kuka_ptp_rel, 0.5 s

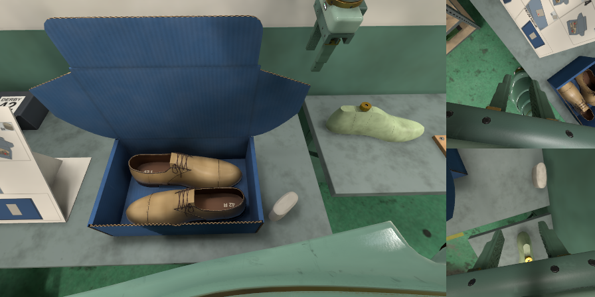R joints 124 53 -115 101 128 -96 -4, 501 -303 270, 15 -3 -99, 97 -21 15, 56. L joints 58 132 -36 131 151 -98 -109, 235 456 357, 17 1 -99, 49 -87 7, 30. Torso joints 372. Base. Head -12 57. Camera 122 -14 545, 53 -11 -84, -20 -98 0

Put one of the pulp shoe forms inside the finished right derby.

R: PTP_REL {A1 -13.09, A2 -8.88, A3 1.90, A4 -13.48, A5 -8.16, A6 9.79, A7 -6.11}
R: GRIP(57.6)
